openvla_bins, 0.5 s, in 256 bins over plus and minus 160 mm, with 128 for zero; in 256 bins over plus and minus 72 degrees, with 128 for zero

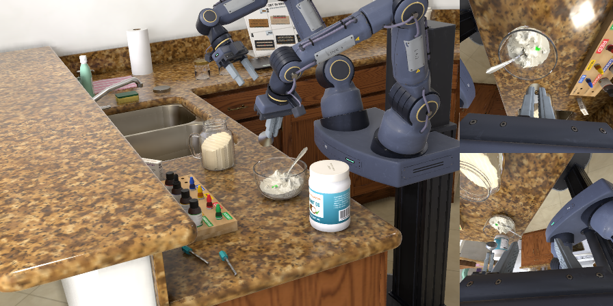R 55 -232 1861, 56 82 -12, 63 -33 70, 62. L 112 -56 1592, -11 71 70, -92 20 -34, 6. Base. Camera 732, -7 -93 -37

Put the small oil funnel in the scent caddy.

161 152 55 104 177 125 144 149 70 188 178 117 146 1 128 128 128
